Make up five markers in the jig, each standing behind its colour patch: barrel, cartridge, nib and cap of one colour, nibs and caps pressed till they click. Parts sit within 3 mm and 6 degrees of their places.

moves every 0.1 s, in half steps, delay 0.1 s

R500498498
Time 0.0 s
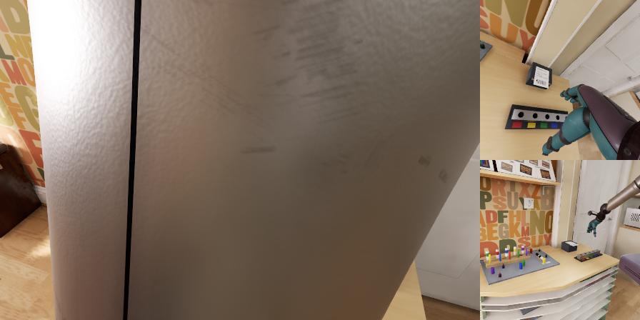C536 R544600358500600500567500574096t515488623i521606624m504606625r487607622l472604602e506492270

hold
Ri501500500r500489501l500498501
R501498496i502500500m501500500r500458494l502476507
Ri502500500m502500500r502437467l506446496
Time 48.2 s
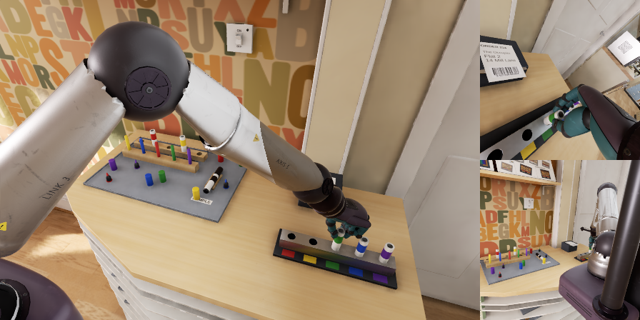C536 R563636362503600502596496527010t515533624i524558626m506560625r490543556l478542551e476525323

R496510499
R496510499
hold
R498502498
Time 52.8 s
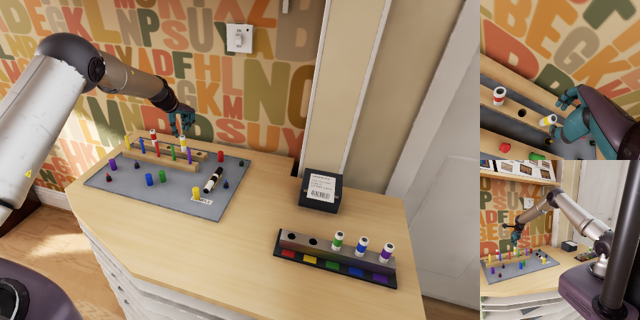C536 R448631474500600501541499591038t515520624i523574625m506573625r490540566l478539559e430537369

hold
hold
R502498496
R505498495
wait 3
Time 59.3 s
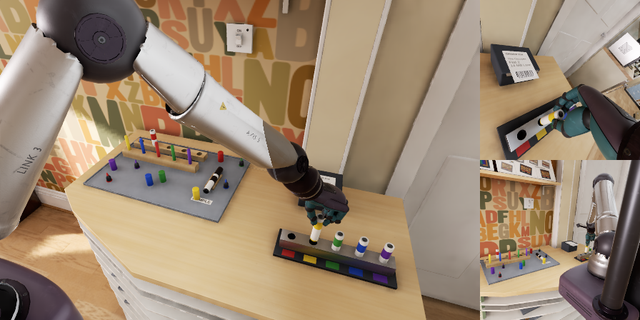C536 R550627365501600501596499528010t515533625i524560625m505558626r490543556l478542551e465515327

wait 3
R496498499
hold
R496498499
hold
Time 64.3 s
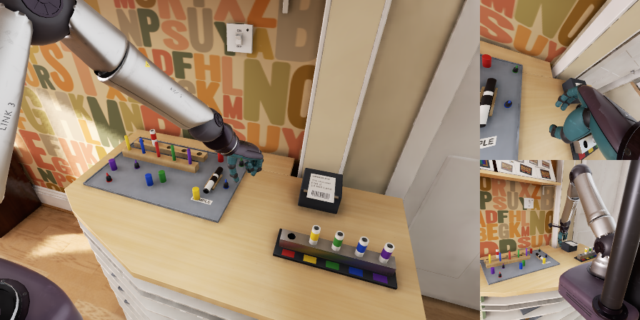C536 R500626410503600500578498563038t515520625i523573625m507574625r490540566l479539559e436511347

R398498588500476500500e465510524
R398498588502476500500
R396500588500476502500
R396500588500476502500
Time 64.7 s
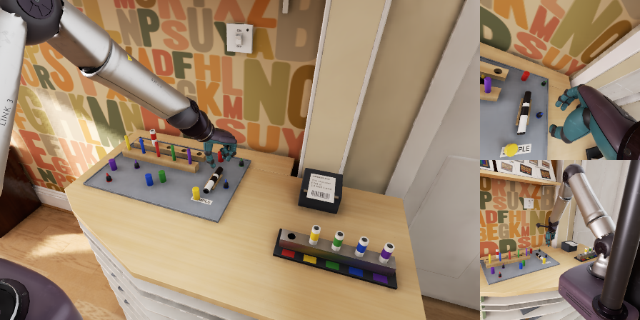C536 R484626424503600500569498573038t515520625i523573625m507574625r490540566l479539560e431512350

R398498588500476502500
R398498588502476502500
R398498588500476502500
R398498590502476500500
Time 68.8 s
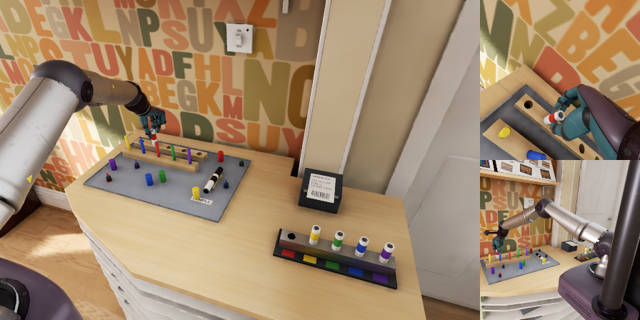C536 R418639485500600500521500598025t515527625i523567625m506567625r490540566l479539560e418550376

Rt500505500i500495500m500495500
Rt500505500i500495500m500495500
Rt500505500i500495500m500495500
Rt500503500i500495500m500495500
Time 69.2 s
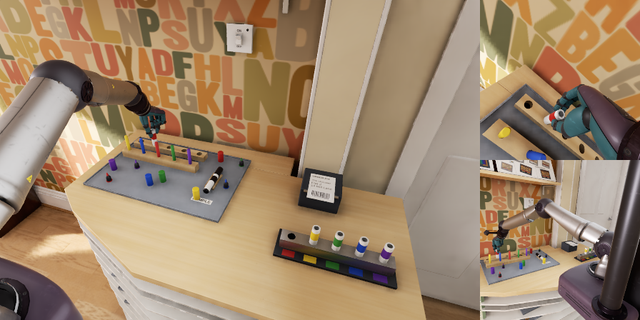C536 R418639485500600500521500598014t515532625i523561626m507562626r490540566l479539560e418550376

Rt500504498i500498499m500499499
Rt501513496i499496498m499496498r500500498l500500498
Rt502520493i499493497m499493496r500500497l501500497
Rt502521493i498491497m499491496r500500497
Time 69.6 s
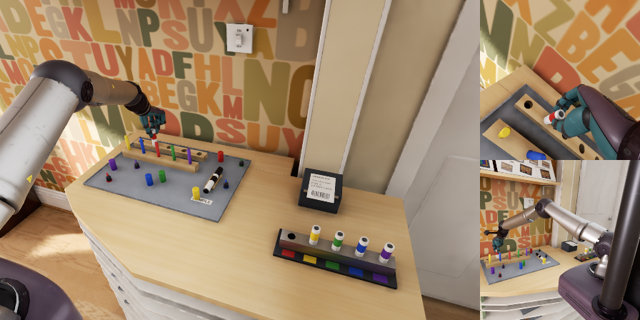C536 R418639485500600500521500598012t515534624i524560625m506561625r490540565l478539558e418550376

R500488498t502519493i498490497m500490496r500500497l501501497e508500499
R500476498r500500497
R502456498r500500497l500500498
R502438496r500500497l500500498
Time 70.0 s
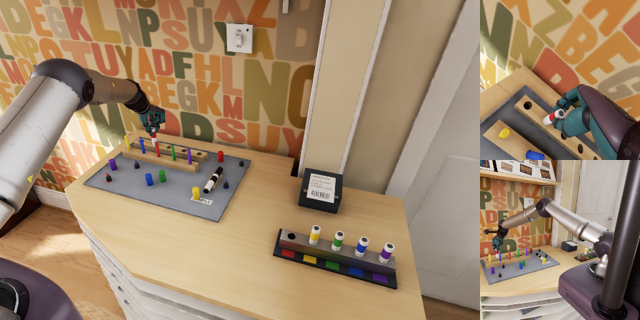C536 R418637485500600500521500598011t515535624i523561625m506561625r490540561l479540555e419550376

R509416489
R519400480500504500500r500501497l500501498
R542400459500510500500
R562412439500516500500
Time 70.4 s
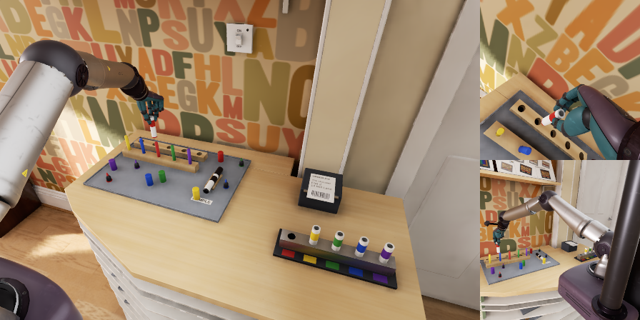C536 R419622483500600500522500597011t515535624i523561625m506561625r490541558l479540553e421541373

R583436420500522500500r499501499l500501499
R592456411500524500500
R599476408500524500500
R601486406500524502500r500501499
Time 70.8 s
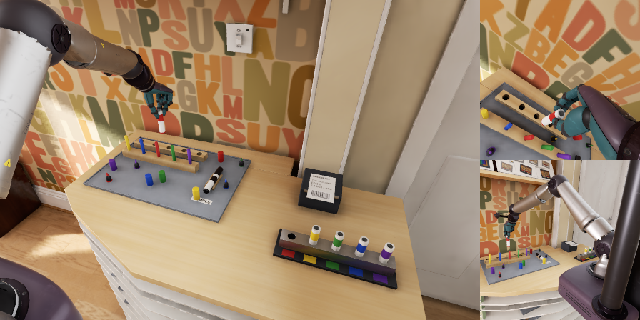C536 R434611470500600501535499594011t515535624i523561625m506561625r490542557l478542552e423524363

R601494404500526502500
R601498404498526500500
R599500404498526500500
R599502404498526500500
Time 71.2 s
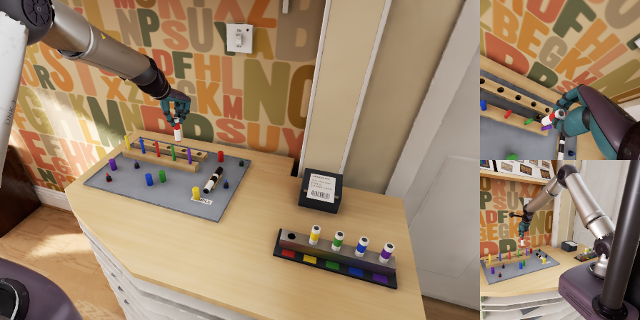C536 R453611450500600500551500586011t515535624i523561625m506561625r490542556l478542551e426512351

R601502404500526500500e519470460
R601502404500526500500
R601502404500526500500
R599502404498526500500
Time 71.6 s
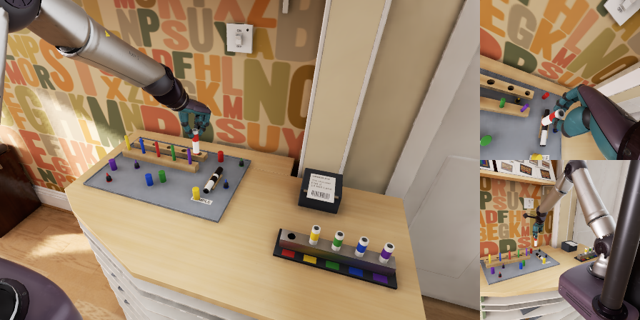C536 R471611433500600501564500577011t515535624i523561625m506561625r490542556l478542551e429506344

R599502404498526500500
R599500404500526500500
R599502404500526500500
R601502404500524500500
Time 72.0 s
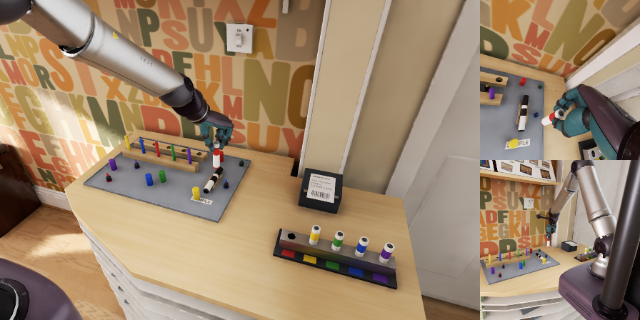C536 R489612416500600501576500565011t515535624i523561625m506561625r490542556l478542551e432503339

R599502406498524500500
R599502404498526500500
R599500406500526498500t501518494i498489496r500501499l500500499
R599502404500526498500
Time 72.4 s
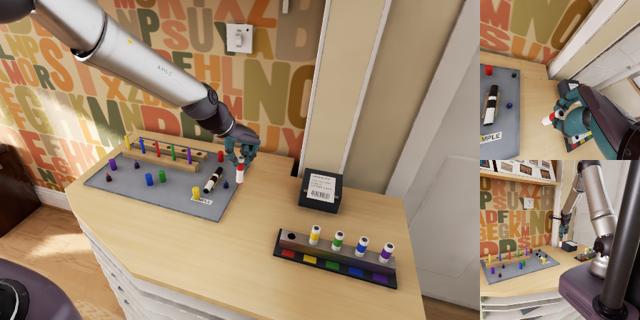C536 R504612401500600500584500554011t515535624i523561625m506561625r490542556l478542551e437503335

R599504404500526500500
R599508404500526500500
R597516408500526500500
R592528411500524500500
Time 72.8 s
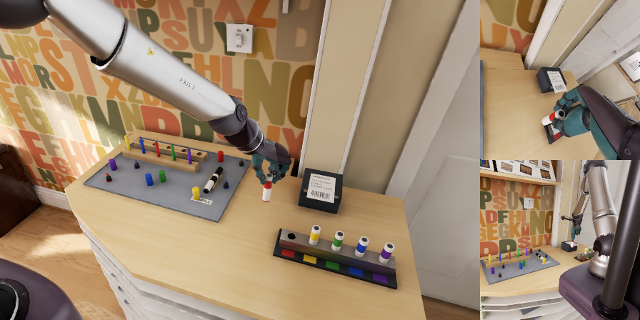C536 R522613384500600500592500540011t515534624i523560625m506561625r490543555l478542550e443503331

R578544425500520500500
R560554443500514498500
R535554464500510498500
R517546480
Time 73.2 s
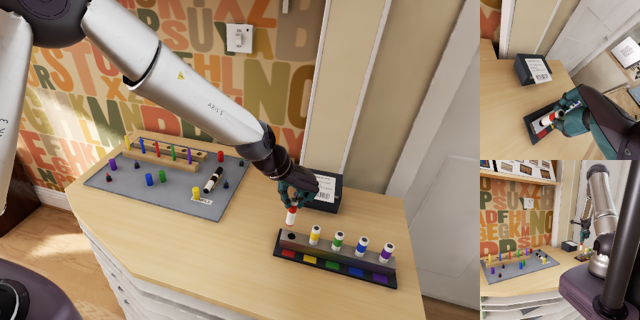C536 R535622371500600500596500529011t515534624i523560625m506561625r490543555l478542550e452508331

R505532491
R501520496
R500510498
hold
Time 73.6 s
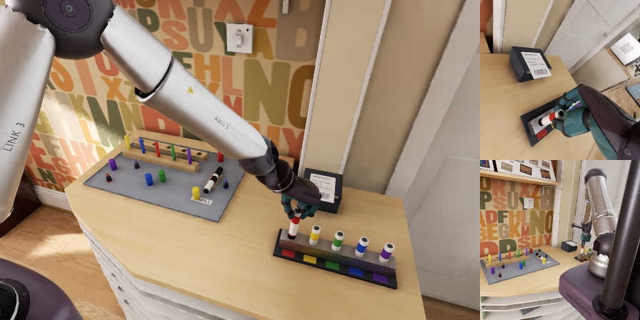C536 R537627370500600500596500528011t515534624i523560625m506561625r490543555l478542550e455512334

hold
R498498500
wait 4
R496500499
hold
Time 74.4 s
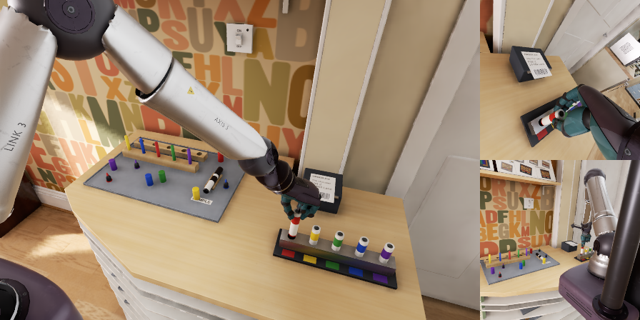C536 R537628370500600500596500528011t515534624i523560625m506561625r490543555l478542550e455512335

Rt503518493
R498498498
hold
hold
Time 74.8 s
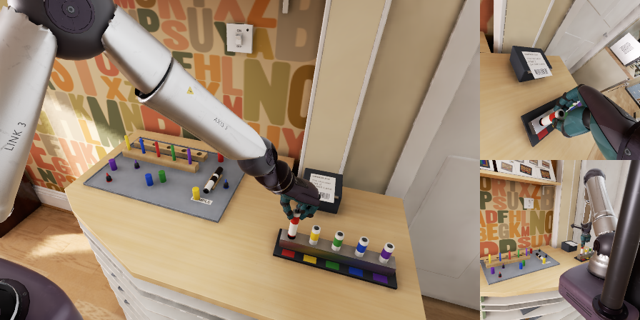C536 R536628370500600500596500528011t515534624i523560625m506560625r490543555l478542550e455512335

R496500498500500498500
R492504499503500494500
R490506499503500492500
R494508499503500494500
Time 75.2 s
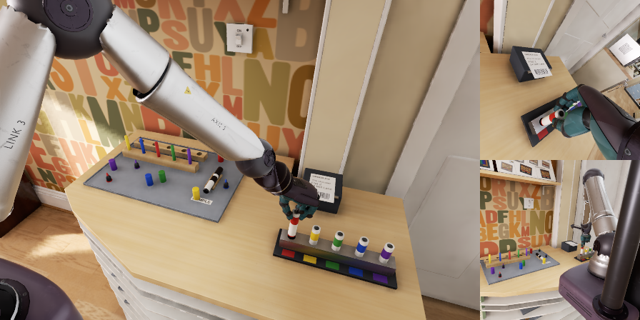C536 R536628370502600501596498528011t515534624i523560625m506560625r490543555l478542550e454512336

R498510498
R500510498
R498510498
R498510500
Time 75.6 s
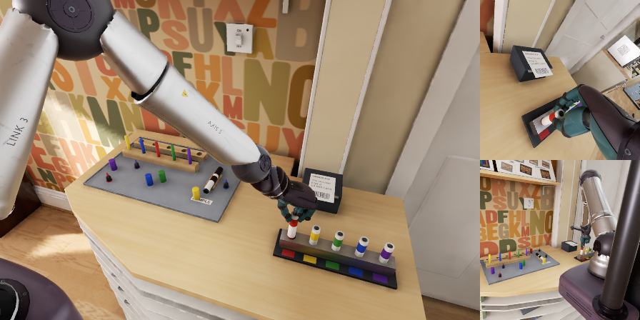C536 R536630370504600502596496528011t515534624i523560625m506560625r490543555l478542550e453514339

R498512498
R498512498
R498512498
R498496498
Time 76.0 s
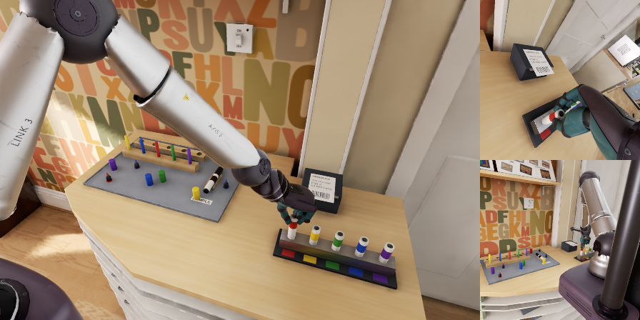C536 R536633370504600502596496528011t515534624i523560625m506560625r490543555l478542550e453515341

hold
hold
hold
hold
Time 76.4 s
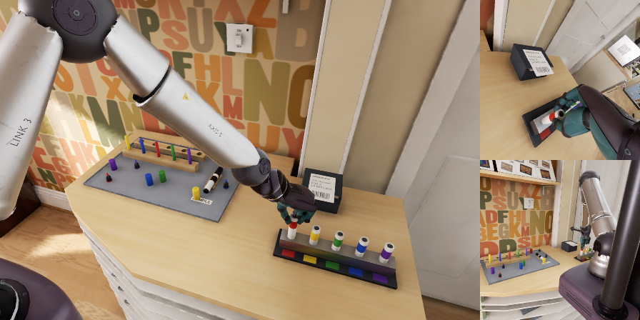C536 R536632370504600502596496528011t515534624i523560625m506560625r490543555l478542550e453514340

hold
R498486500t501518494
R498476500
R498474498
R498480498
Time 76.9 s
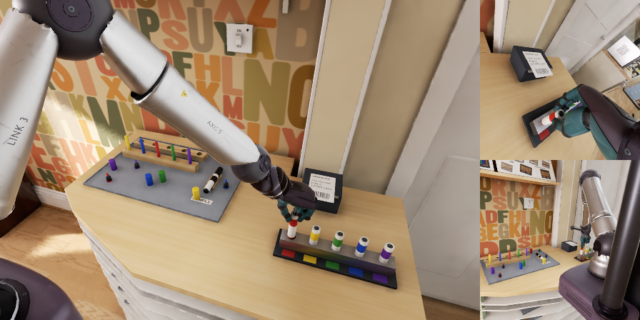C536 R535629370504600502596496528011t515534624i523560625m506560625r490543555l478542550e452513338

hold
hold
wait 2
R500500498
R500504498
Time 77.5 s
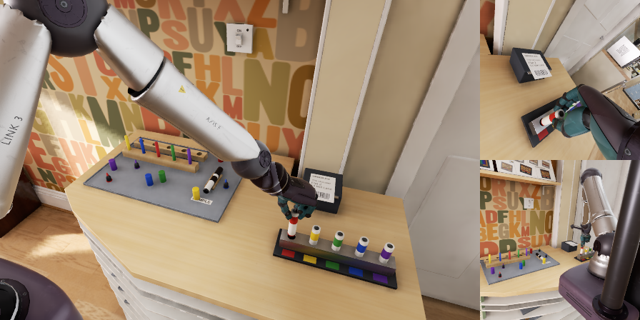C536 R536628370504600502596496528011t515534624i523560625m506560625r490543555l478542550e452512338

R500508498500500498500
R500510500
R498510500
R498510500
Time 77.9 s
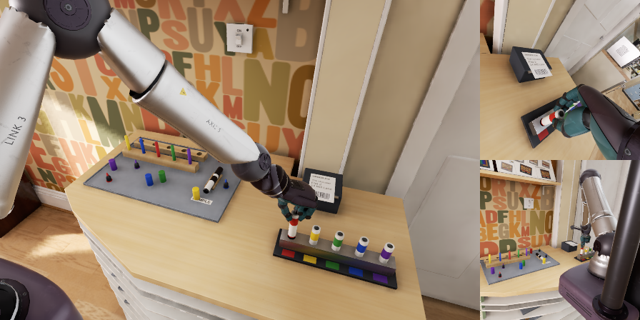C536 R536629370505600502596495528011t515534624i523560625m506560625r490543555l478542550e452513339

R498510498
R498512498
R500512498
R500512498
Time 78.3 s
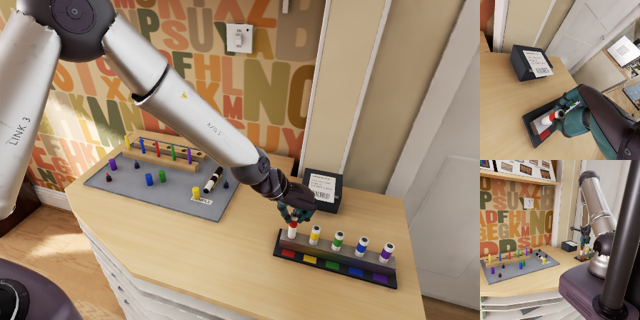C536 R536632370505600502596495528011t515534624i523560625m506560625r490543555l478542550e453515341

R500510498
R498510498
R498510498
R498512498
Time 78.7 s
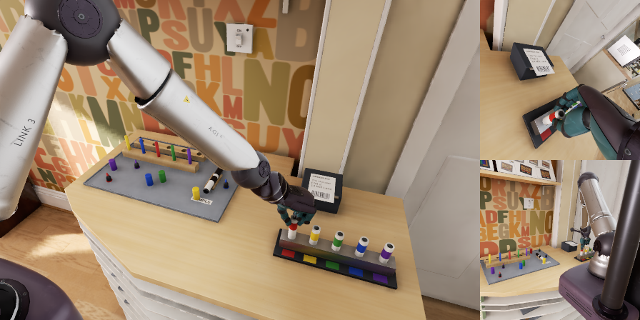C536 R536634370505600502596495528011t515534624i523560625m506560625r490543555l478542550e453516342

R498512500
R498512500
R498510500
R500510498
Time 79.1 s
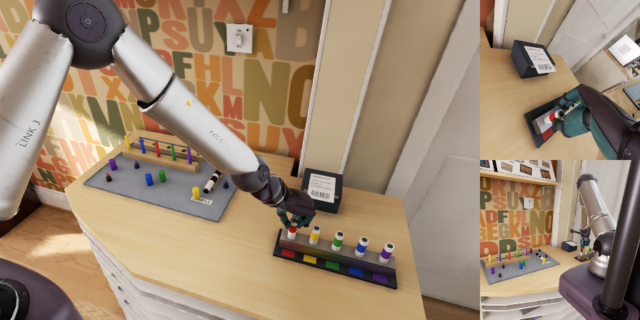C536 R536636370505600502596495528011t515534624i523560625m506560625r490543555l478542550e454518343

R500512498
R500512498
hold
hold
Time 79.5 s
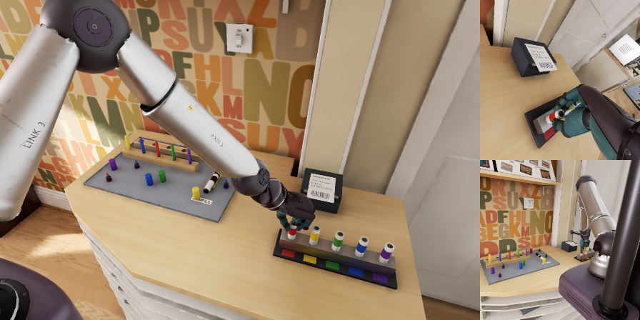C536 R536638370505600502596495528011t515534624i523560625m506560625r490543555l478542550e454519344

hold
R498498498t501509497i499495498m500495498
R498494498t500499500i500499500m500499500
R498484498t500498500i500502500m500502500
R498470500t500497500i500505500m500505500
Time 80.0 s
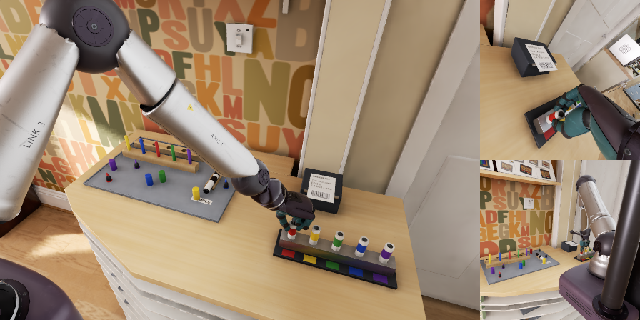C536 R536638370505600502596495528014t515532624i523561625m506561625r490543555l478542550e454519344

R498454500t500490500i500511500m500511500r500499502l500499501
R498446498t500488500i500512500m500512500r500498506l501498505
R500448498t500492500i500508500m500507500r500499504l501499504
R500460498i500503500r500497504l501498504
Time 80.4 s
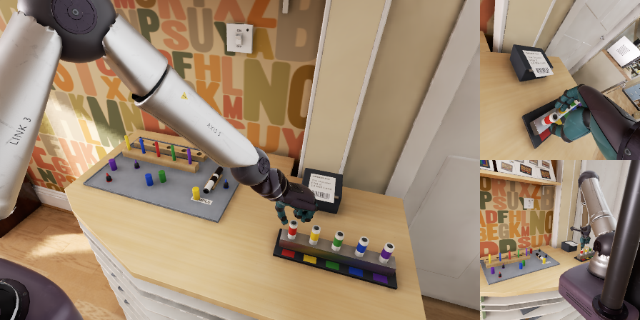C536 R536629370505600502596495528037t515521624i523573625m506573625r490541560l478540554e452513339

R498478498r500499505l500499504
R498490500
Rr500501503l500501503
Rr500500502l501500502
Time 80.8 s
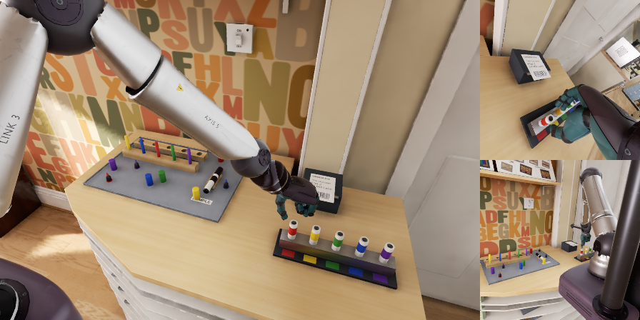C536 R536626370505600502596495528037t514521624i523573625m506573625r490540565l478539559e451511338

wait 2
Rt501496501i500504502m500496498
Rt500487502i497515502m499483487
Rt500476500i495523500m499472467
Rt500473498i493525497m500477459
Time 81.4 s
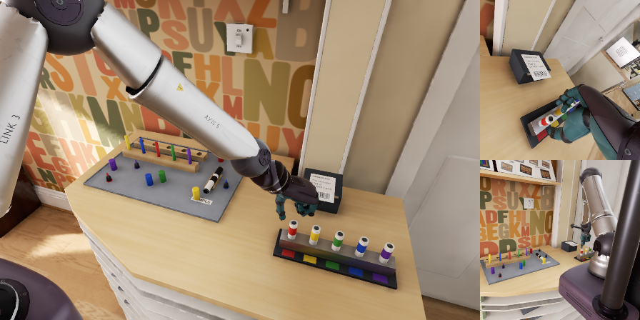C536 R536626370505600502596495528048t515508626i521588627m505554610r490540566l479539560e451511338

Rt501480497i495518496m501489466
Rm501497485
Ri499503499m500499494
Rm500500496
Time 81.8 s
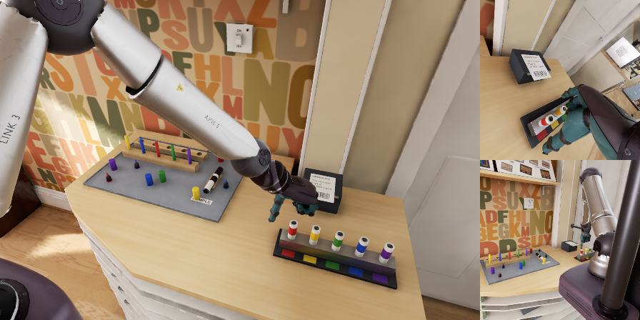C536 R536626370505600502596495528071t515489623i516606623m506543577r490540566l479539560e451511338

Rm500501497
R498494500t499513501i499484502
R493482505500498500500t499516501i499488502
R482474516500496500500i500485501
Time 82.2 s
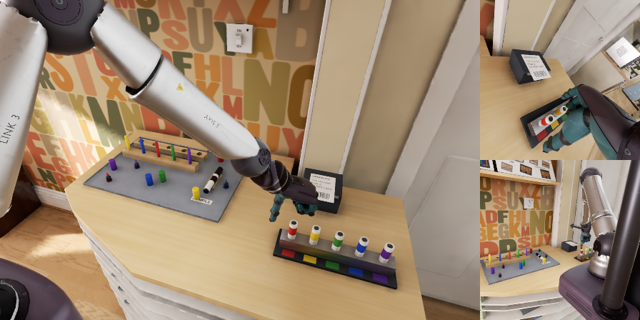C536 R535626370505600502596495528054t515499625i515594626m506544574r490540566l479539560e451511337

R464472532500494500500t500511500i500489500
R445478551500490502500t500513500i500490500
R428486571500486502500t500514500i500490500
R417494584500482502500t500511500i500489500
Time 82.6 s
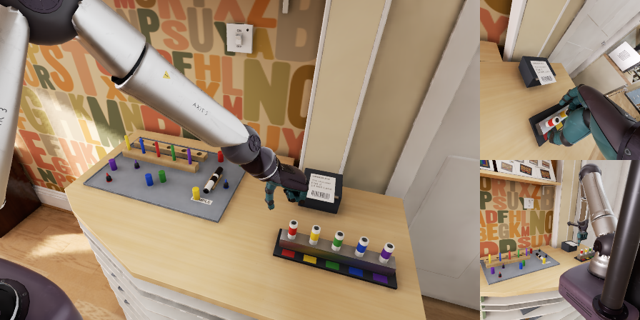C536 R527622379504600502594496533033t515514624i515582626m506544574r490540566l479539560e445508338

R410502589498482502500t500509500i500488500
R408504589498482500500t500499500i500497500
R408504589500482500500t501507499i501492499m500500498r500500499l500501499
R410504589500482502500t501503500i500497500m500500499r499500500l500501500
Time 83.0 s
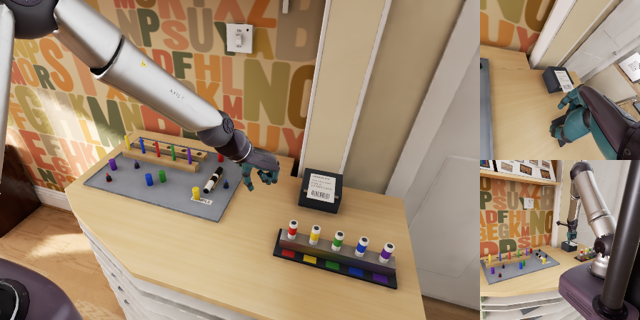C536 R513622394503600501590496543023t515520625i515573626m506544574r490540566l479539560e437508344

R410502589500482502500m500500501r500500501
R410502591500482502500t500504499i500494499m500500501r500501500
R410502591500480502500t500501500i500499500r501500500l500499500
R410504589500480502500
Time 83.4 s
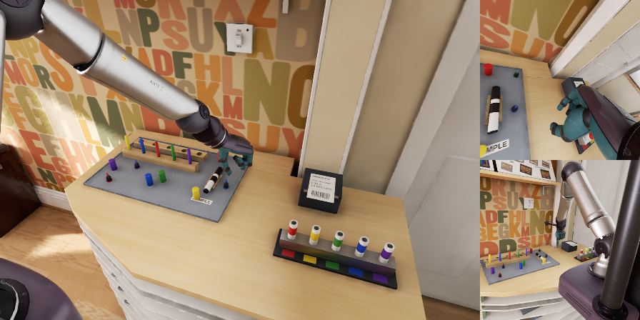C536 R497623410502600501585497552014t515526624i516567625m506543574r490540566l479540560e428510349

R410504589500482502500e471516524
R410504589500482502500r499500500
R410502589500482500500
R410502589500482500500
